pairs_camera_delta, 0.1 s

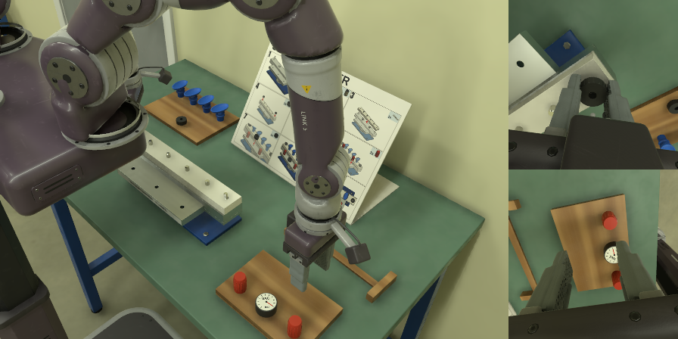R 94 169 821, 0 76 66, -70 47 -54, 50. L -288 -101 1189, 0 76 65, 1 -65 76, 28. Base. Camera 838, 0 -76 -65

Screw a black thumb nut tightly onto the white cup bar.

R: position x=+0 y=+0 z=+0 | L: position x=+0 y=+0 z=+0 rotation rx=+0.0 ry=+12.8 rz=+11.2 grip=-4 | base forward=+0 left=+0 turn_left=+0.0
